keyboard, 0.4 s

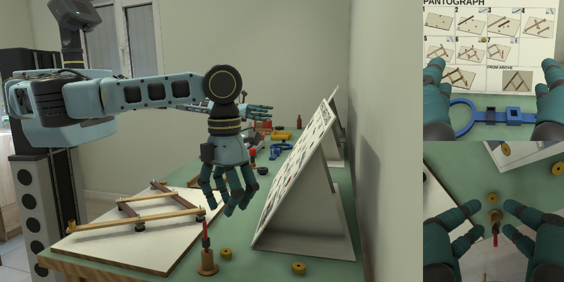R 19 230 536, 0 100 0, 65 0 -76, 25, tips 19 -22 130, 19 20 129, -19 20 130, -19 -20 130. L 238 160 1337, 93 13 -35, -35 0 -94, 112, tips 19 66 131, 19 -66 131, -19 -66 131, -19 66 131. Base. Camera 326, -1 20 98, 100 5 0

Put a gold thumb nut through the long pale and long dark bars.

R> d5 f46 w3 e5 z5 thumb 0 -3 2 index 0 7 3 middle 0 7 3 ring 0 -7 3
